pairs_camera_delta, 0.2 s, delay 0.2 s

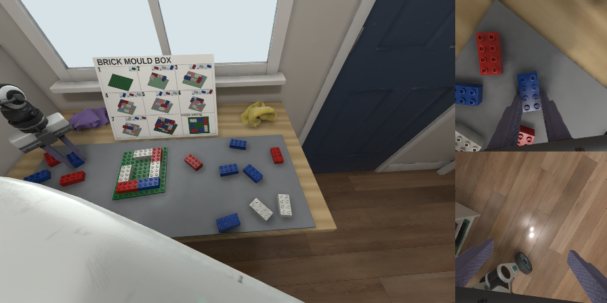R 539 318 270, 0 63 78, 39 72 -58, 128. L -542 31 622, 0 63 78, 64 -60 48, 31. Base. Head 22 51. Camera 531, 0 -63 -78

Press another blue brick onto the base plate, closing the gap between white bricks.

R: position x=+0 y=+0 z=+0 | L: position x=+2 y=-14 z=-18 rotation rx=+0.0 ry=+0.3 rz=+0.4 grip=-10 | base forward=+0 left=+0 turn_left=+0.0 | head pan=-0.1 tilt=+0.0
